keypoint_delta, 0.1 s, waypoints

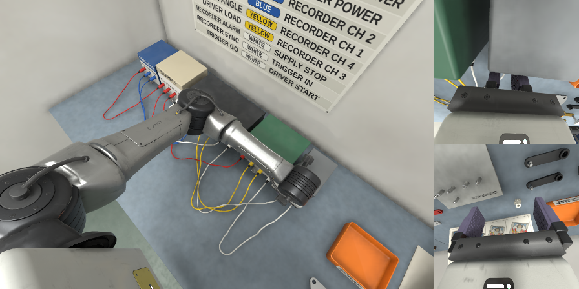R 437 553 -280, 0 100 0, -64 0 76, 94. L 220 620 157, 15 98 15, 71 0 -70, 22. Base. Head 50 62. Camera 1510, 0 88 47, 100 0 0

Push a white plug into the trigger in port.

R500500500 L492484494497500503503501496 B500500500 E498499
